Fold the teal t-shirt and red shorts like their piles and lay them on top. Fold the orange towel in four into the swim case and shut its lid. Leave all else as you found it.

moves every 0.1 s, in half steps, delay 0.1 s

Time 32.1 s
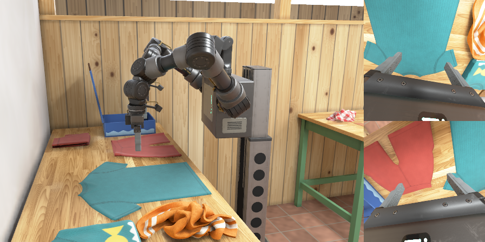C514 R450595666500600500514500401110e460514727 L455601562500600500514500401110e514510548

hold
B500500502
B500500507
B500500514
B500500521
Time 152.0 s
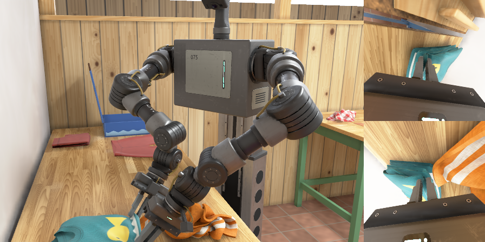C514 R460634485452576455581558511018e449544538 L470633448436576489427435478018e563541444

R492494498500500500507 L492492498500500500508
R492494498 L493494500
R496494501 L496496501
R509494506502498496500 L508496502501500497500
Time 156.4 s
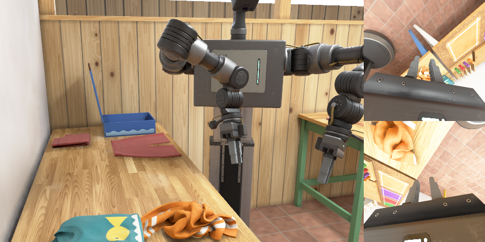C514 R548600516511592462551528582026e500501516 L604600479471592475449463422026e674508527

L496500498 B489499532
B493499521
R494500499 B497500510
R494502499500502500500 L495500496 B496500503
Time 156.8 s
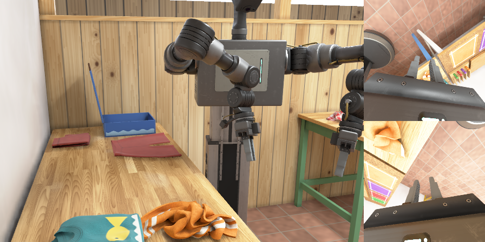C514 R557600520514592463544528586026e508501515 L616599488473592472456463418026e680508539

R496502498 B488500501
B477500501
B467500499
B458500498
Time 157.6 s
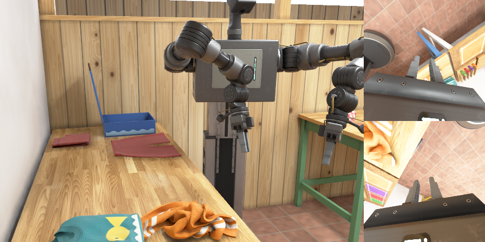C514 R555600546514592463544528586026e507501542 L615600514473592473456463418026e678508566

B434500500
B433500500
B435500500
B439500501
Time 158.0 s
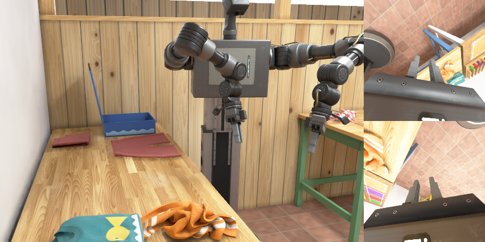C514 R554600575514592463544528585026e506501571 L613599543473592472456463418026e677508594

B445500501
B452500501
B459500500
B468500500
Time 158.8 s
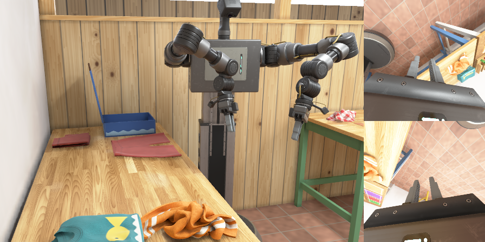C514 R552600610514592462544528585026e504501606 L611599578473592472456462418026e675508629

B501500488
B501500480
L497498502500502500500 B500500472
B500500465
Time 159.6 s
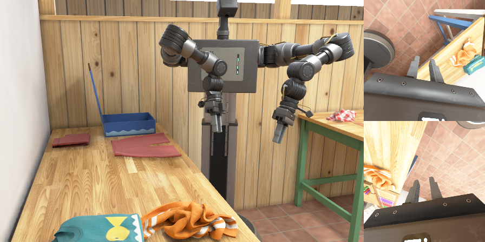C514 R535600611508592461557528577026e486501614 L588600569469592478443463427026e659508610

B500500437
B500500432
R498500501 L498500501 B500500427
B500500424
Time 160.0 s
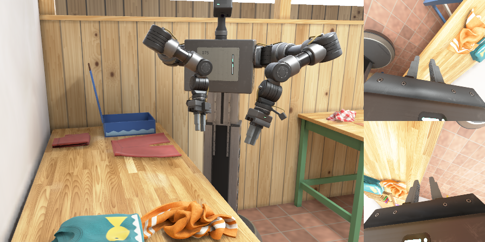C514 R512600617499592460573528563026e463501634 L555600565464592485428463441026e629508587

B500500423
B499500419
B499500418
B500500417
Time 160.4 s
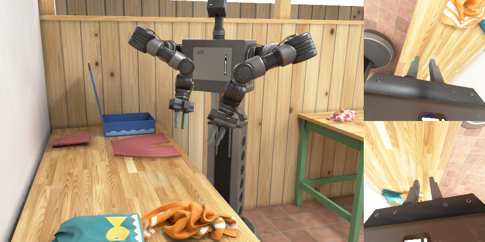C514 R489600629490592462586528544026e445501658 L518600569462592494416463460026e595508572

B500500418
B500500417
B500500416
B500500418
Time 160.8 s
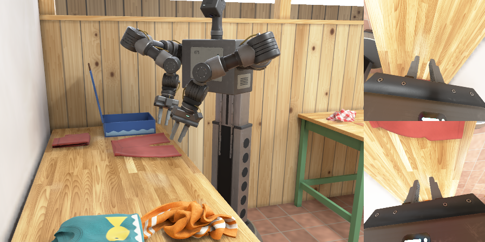C514 R469600648480592465594528521026e434501686 L482600582462592504409463482026e558508565

B500500420
B500500424
B500500427
B500500431
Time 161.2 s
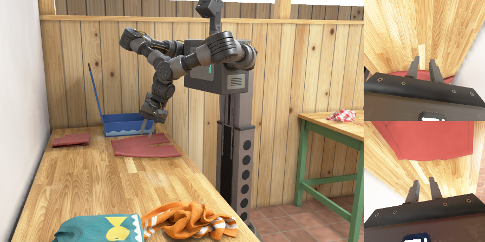C514 R455600670473592471596528498026e430501714 L451600602464592513407463504026e522508568

B500500436
B500500439
B500500445
B500500450
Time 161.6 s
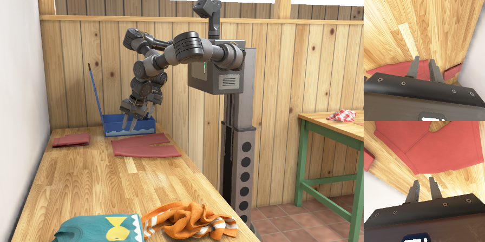C514 R448600689468592477594528479026e431501737 L431600624467592519410463522026e495508576

B500500457
L502500499 B500500464
R501498497 L502500496 B500500470
B500500476
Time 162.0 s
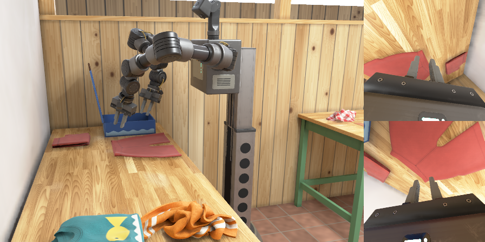C514 R445600702465592481591528468026e435501751 L421600640470592523413463533026e479508583

B500500484
R501500497 L502498499 B500500491
hold
R502500499
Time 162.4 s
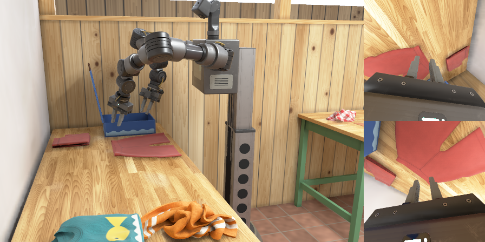C514 R444600706464592483589528464026e436500754 L418600645471592525415463537026e475508586

hold
L500500500
hold
hold
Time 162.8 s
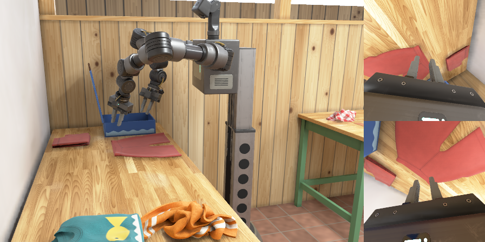C514 R444600706464592483589528464026e436501754 L418599645470592525415463537026e475508586

hold
R504502495504488502500 L499502503497504499500
R509502492508476502504 L498506504497506499500
R512504490509468503500 L497508507494508499500
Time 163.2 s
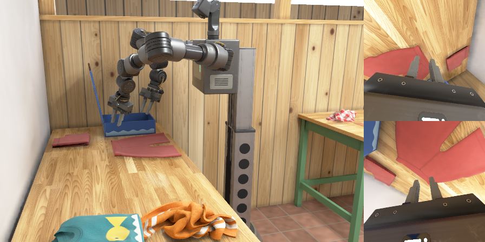C514 R445600706464592482591529470026e436501753 L417600645471593524415463539026e474508586

R513504487509468503500 L497508507494508499500
R515506486509468503500 L497508507494508499500
R515506486509468503500 L499510506494508499504
R516506485509468503500 L499512506494508499500
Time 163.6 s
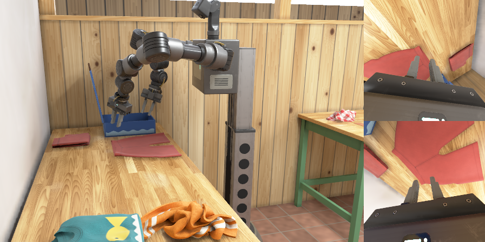C514 R448601703467592481594533493030e436502751 L417602646473594523417466545026e471508589

R515506483509468503500 L497512507494508499500
R517508482509468503500 L497512507494508499497
R517508482509468503503 L497510509496508501500
R520508482511466505500e508502476 L498512511496510501500
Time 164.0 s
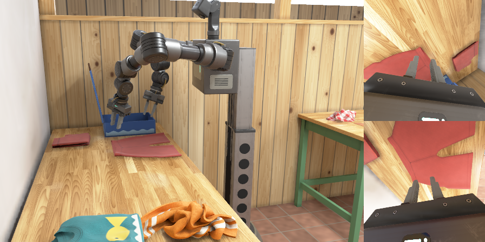C514 R451603699469593480592535518030e437504748 L416604648475595520420468551027e469509592

R521508481509466506500e508502476 L497512509496510498500
R520510480508466504495e507504478 L498514508496510498500
R520512480508466504496 L497514509494508499500
R520512480508466504500 L498516511494508499500
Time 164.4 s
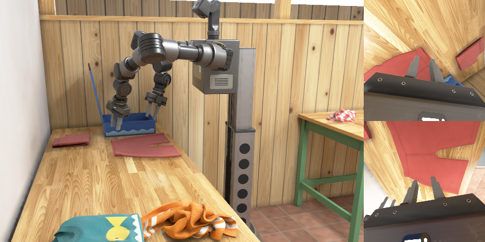C514 R455605695471593478583536542033e439505743 L416607649477595519424470557027e466510596

R522512479508466504500 L498516511494510499505
R523512477508466504500 L497516509494510499500
R523514477508466504500 L497516509494510499503
R522514476509466506500 L498518511496510498500
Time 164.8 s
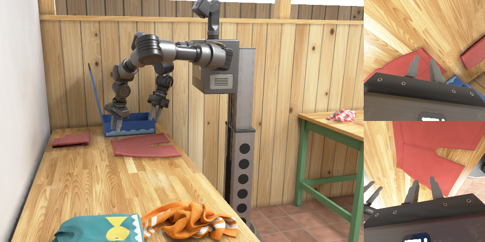C514 R460608690473594477569535563029e441507738 L415610652480596517427474564032e463511600

R522514476509466506500e507520478 L498518511496510498500
R525516476506466506505e507528478 L498516511494510499500
R523516477506466506500e503534486 L498516508494510499500
R523516477506464506500 L498518511494510499500
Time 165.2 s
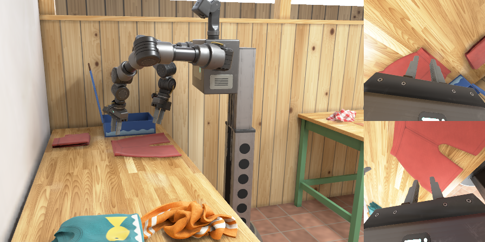C514 R464611685475594476549534580033e442512733 L414614654482597515432477570030e460513604

R523518477506464506497e507534481 L498520511495510496500
R524518475507464507500e508538483 L499518510495510496500
R524516475507466507500e510536482 L499518510496510498505
R525516476506466506500 L499518510494510499500
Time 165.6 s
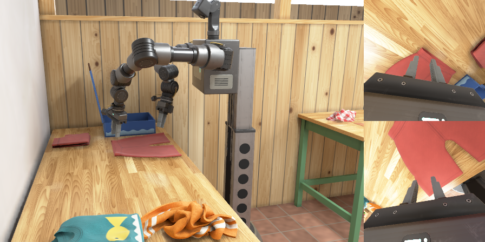C514 R469615680478594475525531592031e444520730 L414618656485598513437481575030e458515609

R523516477506464506500e507526486 L498518511494510499500
R522518479504464507500e506536491 L498518511496510498497
R523518480504466507500e507532488 L499518510496510498500
R523518477504466507500e511522483 L498518508496510498500
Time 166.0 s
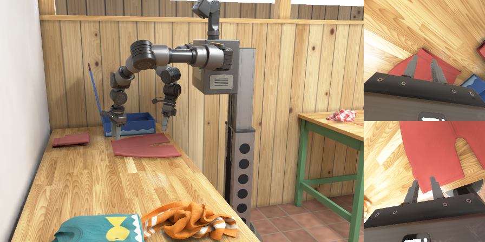C514 R474618675480594473500527596031e446526727 L414622658488599511442484580035e455517614

R523518477505466508505e509528485 L498520508496510498500
R523516477505464508500e510538489 L498518508496510498500e492522517
R523516480504464507500e511532491 L499516510496510498500e494524513
R521518481504466507500e509530492 L501516509496510498500
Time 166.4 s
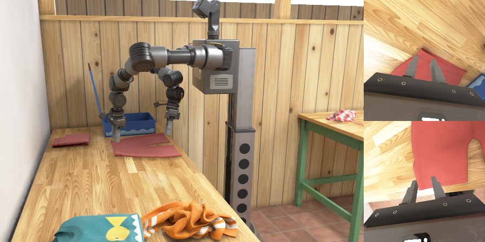C514 R478621671481594472477523595036e447531724 L413626659490599509447487584032e454520617

R520520482504466507500e511540495 L501518509496510498505
R520520480504466507500e509546499 L500516507496510498500
R518520481503466508500e510548501 L501516509495510496500
R516520485503466508503e509546503 L502516506495510496500
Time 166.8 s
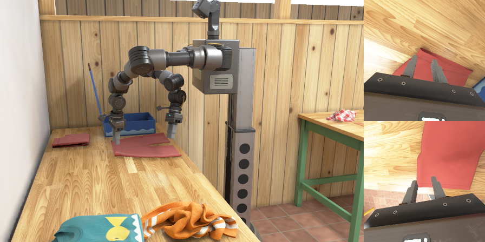C514 R483626667484594471453518586036e450538723 L413629661492599507454490588037e453523620

R515520486503466508500e508540504 L502516506496510498500
R513522487503466508500e508530502 L502514506496510498500
R510522486503468508500e507528503 L502512506496508498500
R510522489503468508503e506520501 L502512506498508497503
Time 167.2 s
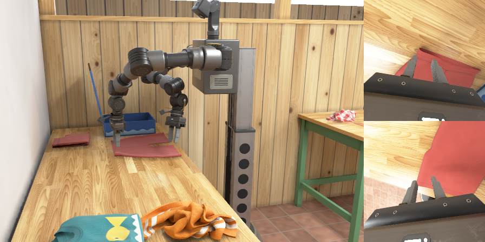C514 R486631664486594470430513570037e452548724 L414633663495600504461495592037e451525626

R509522492503468508496e505520504 L502512506498508497500e497518509
R507520493503466508500e504526507 L502512506496510498500e499522510
R506520494503468508497e504534514 L502512506496510498496e497518509
R504518495500468507500e504536517 L499512506498508497500
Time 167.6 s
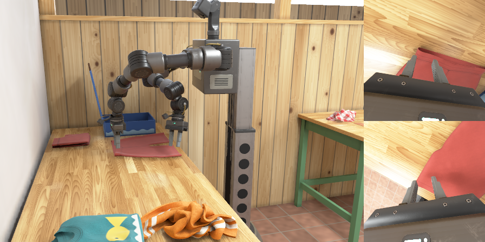C514 R488635662489594469415507552035e453553725 L414635664497600502467497594040e451529628

R502518496500468507500e502532518 L501510504498508497500
R501516497501468509500e502522513 L502510503496508498500
R502514496501470509500e504520509 L501508504497508499500
R503514498501482504500e504522509 L501512502
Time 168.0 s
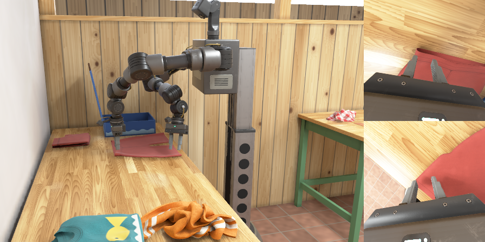C514 R488639661490594467405501531036e454559727 L414638665500600500472500596036e450530632

R502514499e505526511 L500516500
R500514500e505520508 L500520500
R500518500500500500500e504516507 L500522500
R500520500e507518507 L500524500
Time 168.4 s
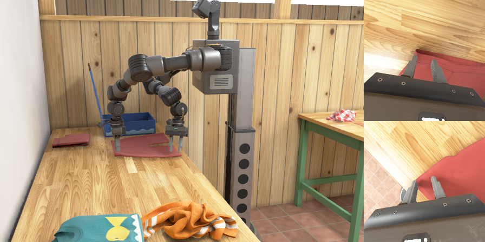C514 R488641661491594467403500526036e455562729 L414641665500600500474500596036e450532633

R500520500e509524511 L500524500e501526504
R500516500e508526512 L500522500e504528502
R500514500e507524510 L503520501e504526499
L500510500
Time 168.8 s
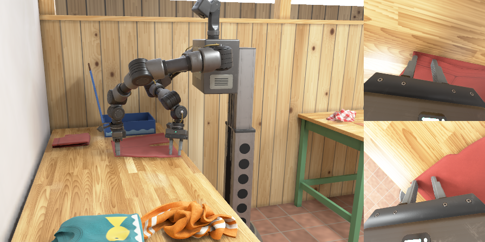C514 R488645660491594467403500525036e456567731 L414646665500600500474500596036e451537633

hold
hold
R498508501500500500495 L500508500501500497494
hold
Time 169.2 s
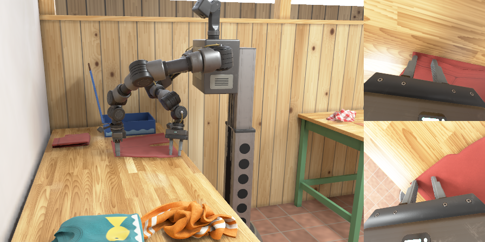C514 R488645660491594466403500525036e456568732 L414646665500600500474500596033e451538633

R498508501502500499494 L501508502
hold
R497508502502500499493 L501508502500500500493
R494508502 L499508503
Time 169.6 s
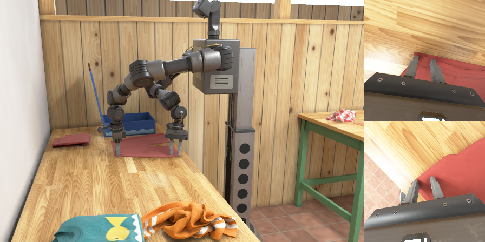C514 R488645660492594467403500525025e456568732 L414646665500600500473500596025e451538634

R492508503501500502493 L499508506500500500493
R492508503 L497510507
R492508503500500500494 L497510507500500500493
R491508504 L497510507
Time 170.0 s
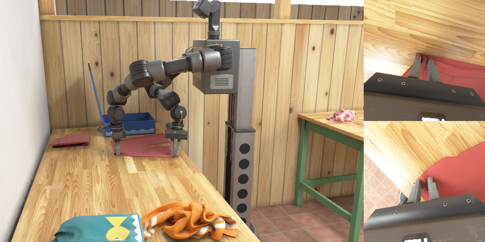C514 R487645661491594466403500525013e456568732 L414646666500600500473500596013e451539635

R491508504502500499495 L497510507500502500495
R491508504 L498510508
R491508504 L498510508502500499495
R489508502 L498510508502500499495
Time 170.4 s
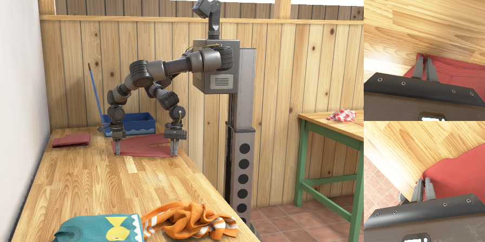C514 R487645661492594467403500525008e455568733 L414646667500600499474501597008e451539636

R489508502 L497510509
R489508502
R491508504 L497510507
hold
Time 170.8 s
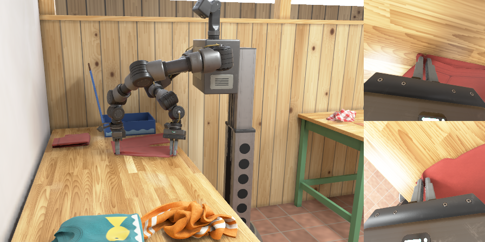C514 R486645661492594467403501525007e455567734 L413646668500600500474500597008e451539637

hold
hold
R493498507502508499500 L498504504
R490488511503514498500 L498500504503500501500
R492476513504516495495 L499494506504500502500
